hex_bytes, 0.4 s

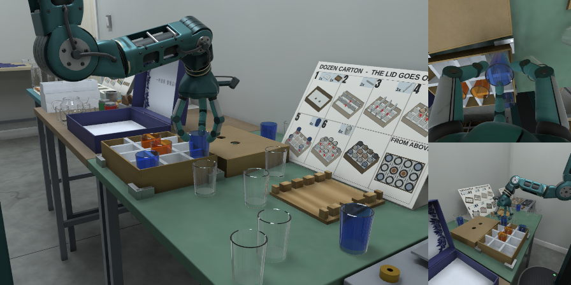R -35 251 928, 0 100 0, -13 0 -99, 47, tips 0 -32 152, 27 16 152, -28 16 152. Base. Camera 363, 0 28 96, 100 0 0

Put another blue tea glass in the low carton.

8017FF885800800800C798008008008008008008007F380B800800800
